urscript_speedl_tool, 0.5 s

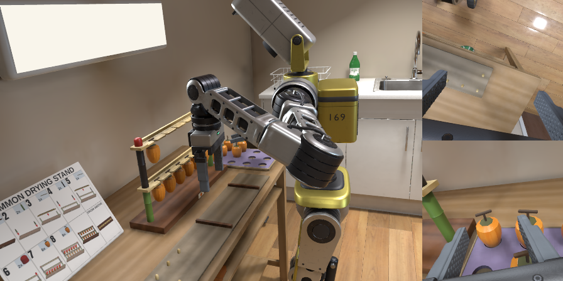R 58 585 1774, -96 24 13, 13 0 99, 62. L -30 357 818, 0 100 0, -29 0 -96, 110. Base. Camera 1489, -3 31 95, 100 9 0

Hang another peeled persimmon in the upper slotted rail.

speedl(in_tool([-0.018, 0.056, -0.014, 0.01, 0.00, -0.01]), a=5) # right
rq_move(112) # right
speedl(in_tool([0.000, 0.000, 0.000, 0.00, 0.00, 0.00]), a=5) # left
rq_move(0) # left
set_base([0.000, 0.000, 0.000])
